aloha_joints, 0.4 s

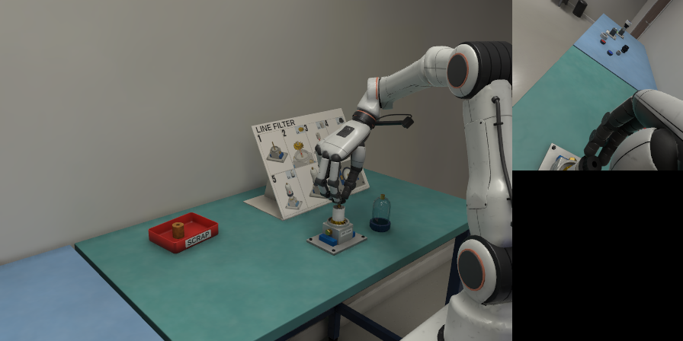R joints 30 16 95 3 104 -153, 524 -119 139, 1 4 -100, 13 99 4, 17, tips 21 47 176, 34 85 177, 8 86 177, -15 61 79, -31 60 72. Torso joints 437. Base. Camera -217 821 614, 71 -62 -33, -66 -76 0
[0.517, 0.279, 1.661, 0.060, 1.819, -2.671, 0.12, 0.021, 0.047, 0.176, 0.034, 0.085, 0.177, 0.008, 0.086, 0.177, -0.015, 0.061, 0.079, -0.031, 0.060, 0.072, 0.437, 0.000, 0.000, 0.000]

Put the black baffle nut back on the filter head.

[0.518, 0.282, 1.682, 0.073, 1.792, -2.674, 0.02, 0.023, 0.064, 0.170, 0.032, 0.077, 0.175, 0.009, 0.077, 0.173, -0.015, 0.061, 0.079, -0.030, 0.059, 0.073, 0.437, 0.000, 0.000, 0.000]
